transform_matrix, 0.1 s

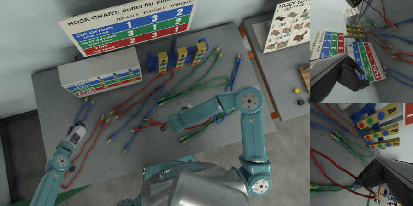R 352 -127 169, -40 -38 -84, 89 -37 -25, 0, tips 16 40 125, 17 50 125, 6 45 63. L 444 397 256, 57 30 -77, -47 88 0, 9, tips 15 -29 125, 15 -63 126, 6 -44 75. Base. Camera 264 85 1274, 18 -5 -98, -26 -96 0
right matrix: 0.214 0.893 -0.397 0.352 0.847 -0.372 -0.380 -0.127 -0.487 -0.255 -0.835 0.169; gripper: 0.000; thumb: 0.016 0.040 0.125; index: 0.017 0.050 0.125; middle: 0.006 0.045 0.063
left matrix: -0.674 -0.473 0.568 0.444 -0.362 0.881 0.304 0.397 -0.644 -0.001 -0.765 0.256; gripper: 0.009; thumb: 0.015 -0.029 0.125; index: 0.015 -0.063 0.126; middle: 0.006 -0.044 0.075
base: 0.000 0.000 0.000

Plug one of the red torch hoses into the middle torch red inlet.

right matrix: 0.287 0.864 -0.414 0.339 0.821 -0.444 -0.359 -0.165 -0.494 -0.237 -0.837 0.134; thumb: 0.019 0.074 0.108; index: 0.023 0.020 0.108
left matrix: -0.674 -0.474 0.567 0.444 -0.362 0.881 0.305 0.397 -0.644 0.000 -0.765 0.256; gripper: 0.010; thumb: 0.015 -0.029 0.124; index: 0.015 -0.064 0.126; middle: 0.006 -0.044 0.074
